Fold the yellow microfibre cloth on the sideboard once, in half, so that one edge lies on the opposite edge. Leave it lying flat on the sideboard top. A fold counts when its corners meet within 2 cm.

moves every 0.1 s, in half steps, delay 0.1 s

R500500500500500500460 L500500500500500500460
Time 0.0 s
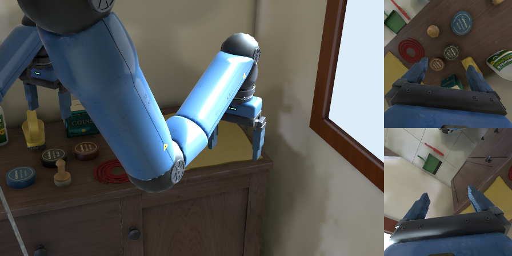C529 R525652496500600500411500545094e484619432 L411656550500600500411500545094e381621480

R504502513505506497460 L515502497503508495460
R512504531512518492460 L536504493506518489460
R519508549516524489500 L557508489507524485500
R524514562521526488500 L574512486509526484460
R527518571521526488460 L583516484511526484469
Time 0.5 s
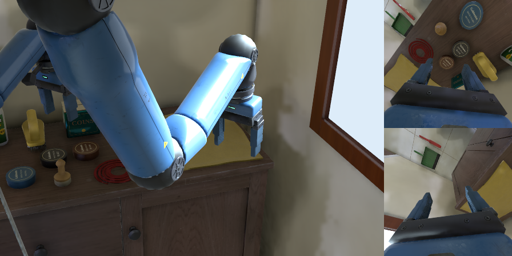C529 R528654504507599509418500557074e484618433 L421658549509600504418505558064e381621478

R528520573520526490473 L587518483511526484500
R530520575522526490500 L587518483511526484500
R528522575524526491500 L587520483511526486500
R528522573524524493500 L587522483511526486500
R528524573526524493500 L587524485513524484500
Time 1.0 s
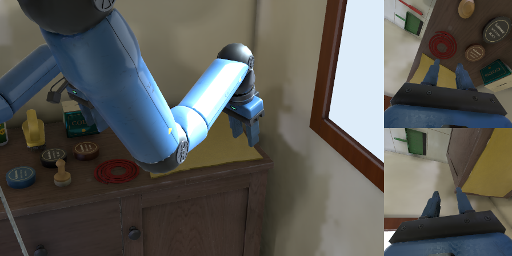C529 R536661527521594527436492577040e486613442 L447664544526596511439508578041e386622474

R528528573526524493500 L587526485515524485500
R528530573528524493500 L587526483515524485500
R527530571528524493500 L585526484517524485500
R525530566527522495500 L580528486517524485500
R523526560529522496500 L570526486519524486500
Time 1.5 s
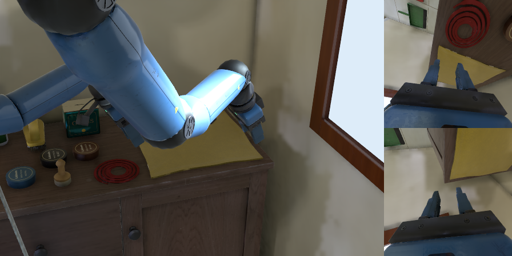C529 R543668545532585541453477585040e488608449 L469671540540590516457503590041e390621472

R519522549531522496500 L557520489520524484500
R510514531523514498500 L536512493515516489500
R504506511510506500500 L513504496507506495500
L502500498
hold
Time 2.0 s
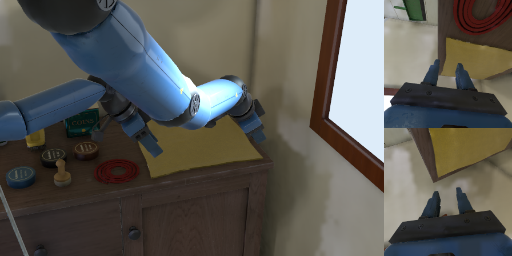C529 R547673554540576551463462585040e491601456 L480675537550584520470495595041e392621471

hold
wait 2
R500498500
hold
Re497516493 L500498500e500510500
Le500516500
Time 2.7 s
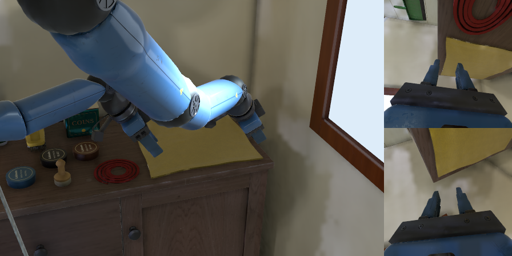C529 R547673554540576551463462585040e491601456 L480675538551584520470495595041e392621471

Re496524491
Re495522493 Le498516500
Re495526493 Le500518500
Re495530493 Le500522500
R498498500e495532493 Le500524500
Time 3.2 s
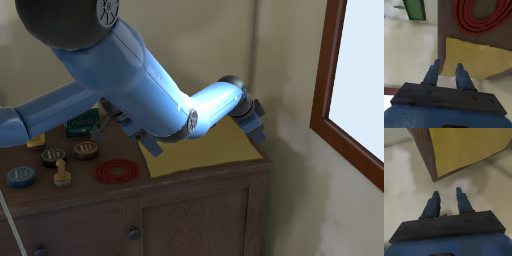C529 R547673554540576551463462585040e489610454 L480675538551584520470495595041e392627471

Re495534493 L500498500e500526500
Re497536493 Le502528502
Re497538493 Le502532502
Re497540495 Le502532502
Re499540496 L500498500e504534503
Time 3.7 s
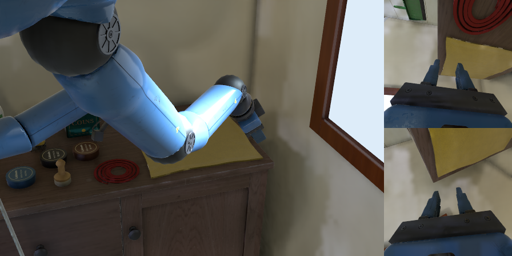C529 R547672554540576552463462585040e489618452 L480675538551584520470495595041e392634471

Re498540498 Le503536505
Re500542498 Le505536505
Re500542500 Le505538505
Re500542500 Le507538507
Re502540502 Le507538507
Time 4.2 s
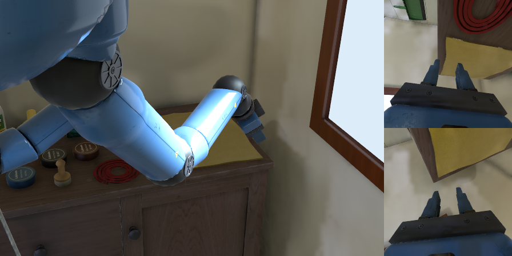C529 R547673554540576551463462585040e488632452 L480675538551584520470495595041e394646473

Re502538502 Le509536508
Re502538502 Le509534508
Re502536502 Le509534508
Re503536505 Le508534510
Re503536505 Le510534510
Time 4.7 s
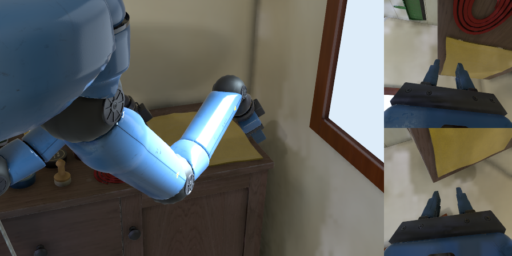C529 R547672554540576552463462585040e489642453 L480675538551584520470495595041e396656475

Re503536507 Le510534510
Re503534507 Le512534511
Re505534507 Le512532513
Re505532507 Le512532513
Re505532507 Le512530513
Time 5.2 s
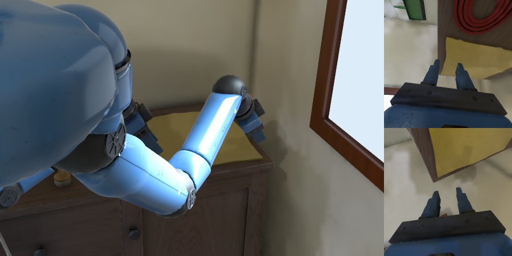C529 R547672554540576552463462585040e490652455 L480675538551584520470495595041e399665478

Re504530509 Le512530513
Re504530509 Le514528513
Re504530509 Le514528513
Re504530509 Le515528515
Re506530511 Le513528515
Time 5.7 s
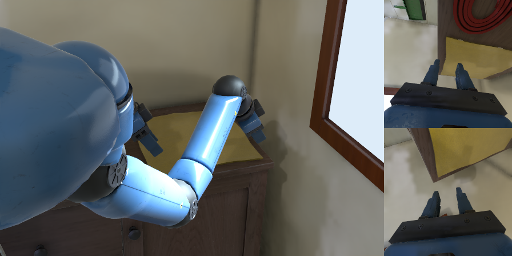C529 R547672554540576552463462585040e491660458 L480675538551584520470495595041e403673482

Re506528509 L500500500e513526515
R500500500e504522509 Le512522513
Re505518507 Le510516510
Re503516505 Le509514508
Re503514505 Le507514507
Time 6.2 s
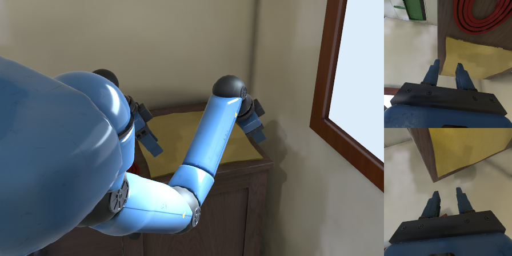C529 R547673554540576551463462585040e493666461 L480675538551584520470495595041e407679485

Re503514505 Le507512507
hold
Re502510502 Le503508505
hold
R500502498e502508502 L500502500e504508503
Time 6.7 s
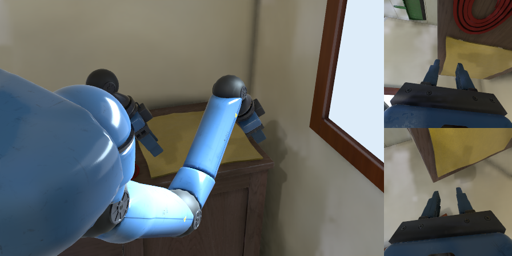C529 R547673554540576552463462585040e493668462 L480675538551584520470495595041e408681486

hold
hold
hold
hold
R502516509491502496500 L500516498497502504500
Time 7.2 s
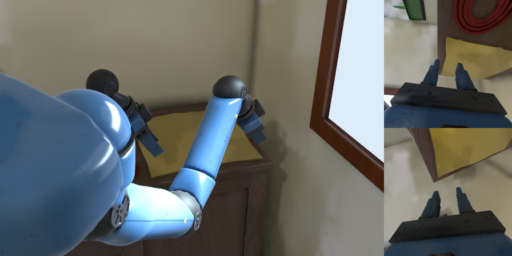C529 R547673554540576551463462585040e493669462 L480675538551584520470495595041e409682487

R506534520479506494500 L500532498494502509500
R509544524475508493500 L500544500494500511500
R509548524475508491500 L502550500494500511500
R507552518477508491500 L500550500494500511500
R504552513477508491500 L500544500494500511500
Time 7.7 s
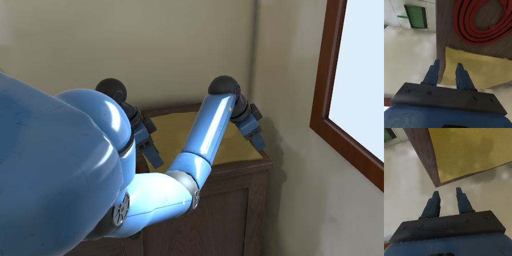C529 R549685560548582531467484593040e492659470 L480687538542589515471498596041e408683486

R503546507477508491500 L500538498494502511500
R500536502479506492500 L500532500494502509500
R500526500487504495500 L498524500497500505500
R500516500 L498516500
R498508500
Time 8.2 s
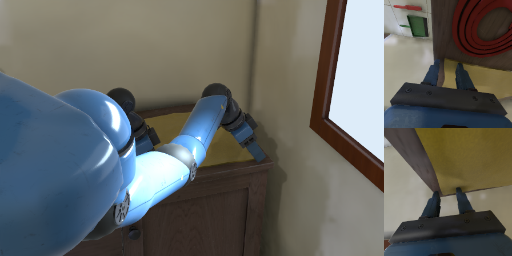C529 R550694561554583516472500596040e491649476 L480694538537592511472499596041e409682486

hold
R500508500 L500508500
hold
R500508500498500500460 L500508500498500502460
hold
hold
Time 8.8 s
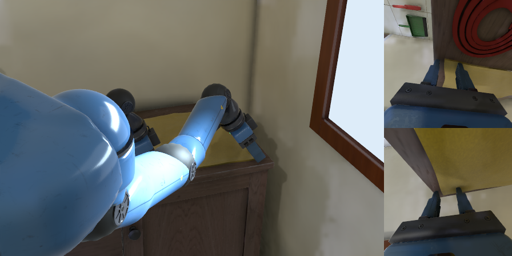C529 R550694561555582516472499596040e491649476 L480694538536593512472499596041e409682486

hold
R500508498498500502500
hold
hold
hold
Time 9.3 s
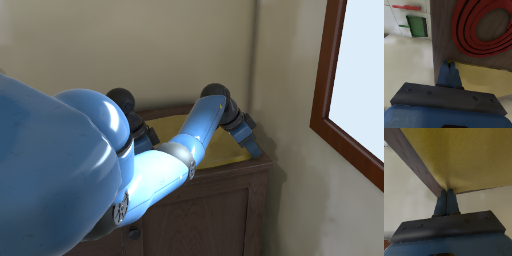C529 R549694561554582516472500596005e490648477 L480694538536593512472499596005e409682486

hold
hold
R505498485499500504500 L505496487498500498500
R510486471497500505500 L509484473501500494500
R515482456499500506500 L513480456503500495500
R518482440499500506500 L516482440503500495500
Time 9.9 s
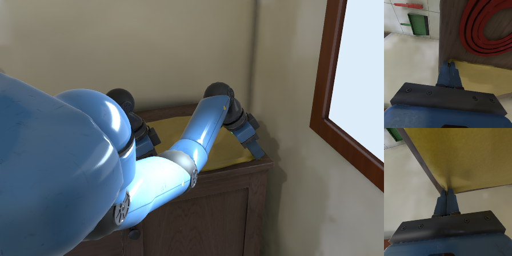C529 R551691555552584516471500596005e492655473 L482692532539591512472499596005e409684483

R520490431499500506500 L518488430504500493500
R521494427497500504500 L520494429504498493500
R521500427497500504500 L520498429504498493500
R523500427499502504500 L521498427504500493500
R523496425499502504500 L521496427504500491500
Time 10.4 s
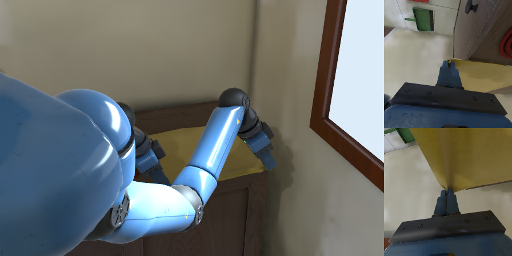C529 R557690536548587515472499596005e495669461 L487690513545588516471498596005e408689472

R520490433497500504500 L517490434504500491500
R508468471497500504500 L507468473504500493500
R495444513 L495444513504500493500
R488436538500500502500 L488438540504500491500
R487442546500500502500 L487444546504500491500
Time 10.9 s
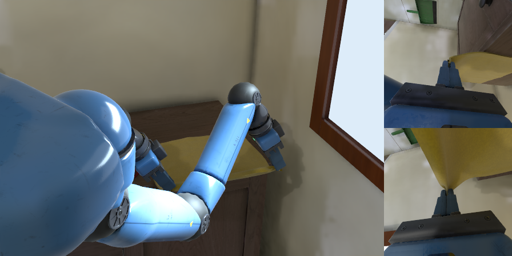C529 R558679532545588514472500596005e498666462 L488679509553583519471496596005e409689471

R487450542500500502500 L487450542504500491500
R489460533 L489460535504500491500
R494476517 L494476519
hold
hold
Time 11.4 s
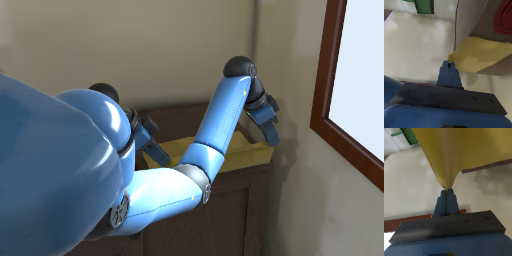C529 R556671539545589513472500596005e498657469 L486671516558579521471496596005e410686476

hold
hold
hold
R491490525508498502500 L491490523504498499500
R484484550516496503500 L484484548506498499500
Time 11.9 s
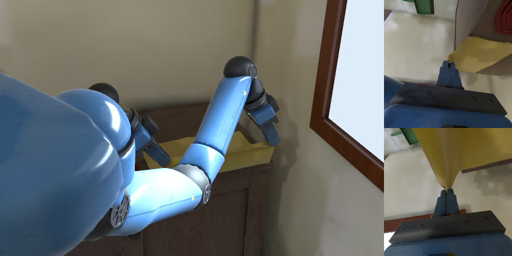C529 R555670541544588516471498596005e498656469 L486670518558579522470495595005e410686477

R478492567520496504500 L479494565503498505500
R474510576520494504500 L478514571500498510500
R474526576520494502500 L480532571499498514500
R476542571522494502500 L480544567499498516500
R479554565522494502500 L480554561496498518500
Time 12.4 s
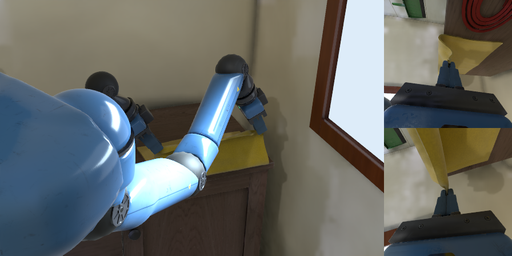C529 R549675561540585533467480592005e495652473 L480676537549584523470492595005e409682485

R480560561522496502500 L480556557496498520500
R479558565522496500500 L480552561496498520500
R478550567522494500500 L481544564496498518500
R479532565522494500500 L481530565496498518500
R477516563522494500500 L480516559497500516500
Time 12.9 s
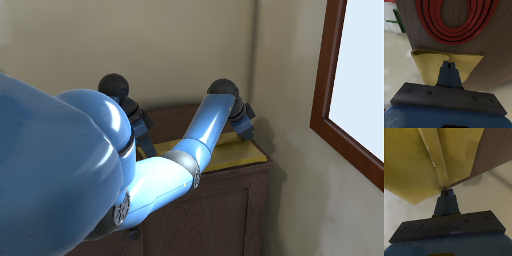C529 R543688579538578551464462585005e492651475 L475689554533592519470491595005e409677494

R482508551524494501500 L484506548497500514500
R489504536522496500500 L489502535497498514500
R494502517514498501500 L494500517
L497498504502500502500
R500498500
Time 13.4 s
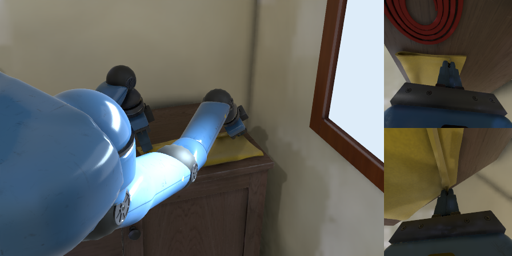C529 R540690587535569563462450577005e491650476 L472690562525595517471490595005e411671499

R500498500
hold
R500500500500500500531 L500500500500500500531
hold
hold
hold
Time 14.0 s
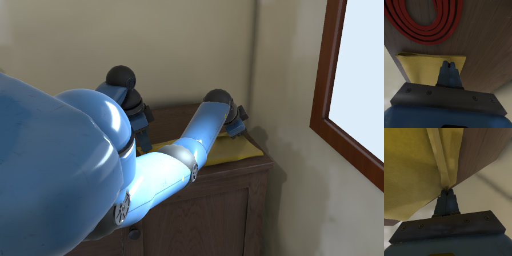C529 R540690587535570562462450578008e491649476 L472690562525595517471490595005e411671499

hold
hold
hold
hold
R500498498 L500496500
R500482498498500500500 L500480500509500494500
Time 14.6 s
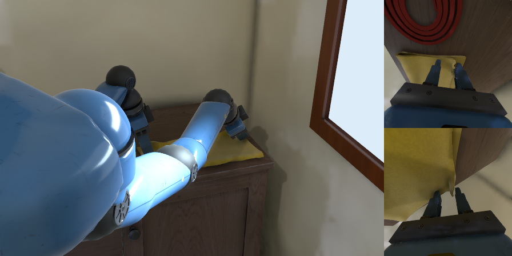C529 R540689587535569563461450577036e491650476 L472690562525595517471490595036e411671499

R500460498496500501500 L500460498519498487500
R500438492 L498442489521498486500
R498428481497500504500 L496430481523498486500
R496434458495500503500 L489434461523498486500
R498440440496500501500 L488442440521500486500
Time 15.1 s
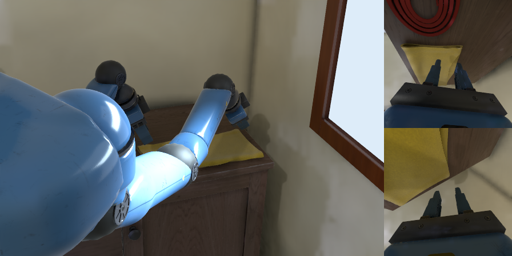C529 R540676584534572561462451579036e492651475 L471676559535587535467477592036e409677493

R497452426 L484450429519500486500
R497456424498500502500 L482456425519498486500
R496464430 L485464432517498485500
R497472442498500502500 L487472444513500488500
R498488467 L492486470
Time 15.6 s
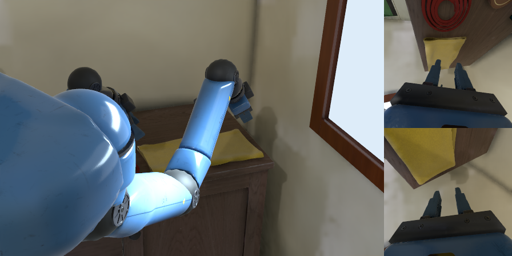C529 R539663565533573559463453580036e492663467 L467663540546574550462465586036e406687481

R500498492498500502500 L498496491502500498500
L502502500
hold
hold
hold
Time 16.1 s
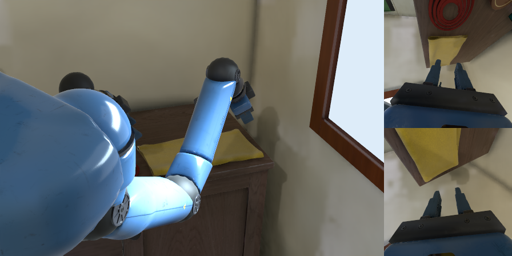C529 R539663562533574558463453580036e493663467 L466662538547572551462464585036e405687480

hold
hold
hold
hold
hold
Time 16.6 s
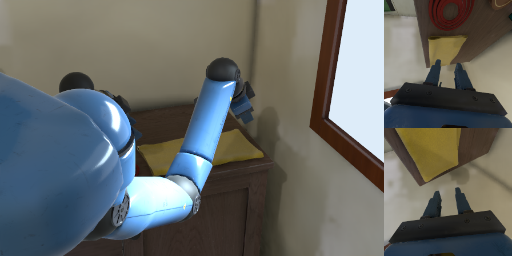C529 R539662562533574558463453580036e493663467 L466662538547572551462464585036e405687480

hold
hold
hold
hold
hold
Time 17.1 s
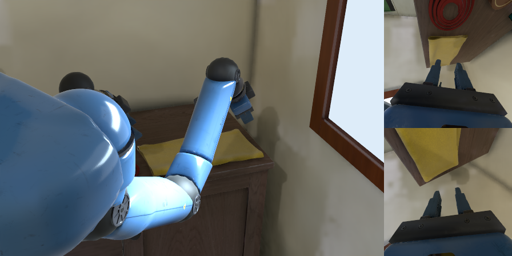C529 R539662562533574558463453580036e493663467 L466662538547572551462464585036e405687480

done
